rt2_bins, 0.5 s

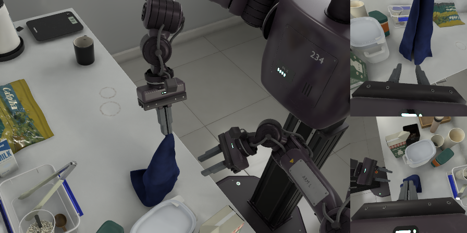R 461 -93 288, 6 41 -91, 99 -14 0, 2. L 359 -32 128, 69 -33 -64, -40 -91 4, 38. Camera 811 390 979, -42 -54 -73, -83 55 7

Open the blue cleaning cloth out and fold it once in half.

0 128 127 128 128 128 128 255 133 112 121 133 135 196 167
